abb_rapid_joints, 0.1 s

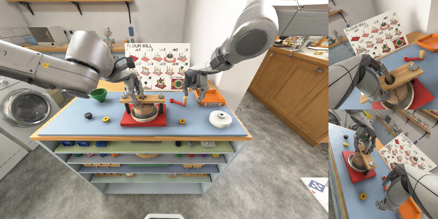R joints 114 74 -86 117 -80 57 -144, 499 -100 153, 0 0 -100, 82 57 0, 27, tips 14 20 134, 16 81 136, 7 47 80, -11 43 71. L joints 128 75 -113 142 68 -51 108, 534 118 123, 0 -26 -97, -100 -1 0, 46, tips 13 -19 134, 25 -81 135, 6 -81 136, -11 -43 72. Torso joints 551. Camera 140 1 381, 77 1 -63, 2 -100 0
T_ROB_R: MoveAbsJ [114.0,73.7,-86.4,117.2,-80.5,57.3,-143.5], vmax, fine, tool0;
T_ROB_R: g_MoveTo 27.4;
T_ROB_R: Set_thumb [13.6,20.3,134.1];
T_ROB_R: Set_index [16.3,81.0,135.7];
T_ROB_R: Set_middle [6.9,46.8,79.7];
T_ROB_R: Set_ring [-10.7,43.3,71.3];
T_ROB_L: MoveAbsJ [127.8,74.5,-113.4,141.6,68.3,-50.9,108.3], vmax, fine, tool0;
T_ROB_L: g_MoveTo 46.3;
T_ROB_L: Set_thumb [13.3,-18.6,133.9];
T_ROB_L: Set_index [25.3,-81.2,135.5];
T_ROB_L: Set_middle [6.5,-80.9,135.7];
T_ROB_L: Set_ring [-10.7,-43.3,71.6];
Set_torso [551.0];

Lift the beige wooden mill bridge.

T_ROB_R: g_MoveTo 27.9;
T_ROB_R: Set_thumb [13.9,20.3,134.1];
T_ROB_R: Set_index [16.2,80.7,135.7];
T_ROB_R: Set_middle [6.9,46.9,79.2];
T_ROB_R: Set_ring [-10.7,43.2,70.7];
T_ROB_L: g_MoveTo 30.6;
T_ROB_L: Set_thumb [13.8,-25.0,133.5];
T_ROB_L: Set_index [25.4,-77.9,135.1];
T_ROB_L: Set_middle [6.5,-76.9,134.3];
T_ROB_L: Set_ring [-10.7,-43.3,70.2];
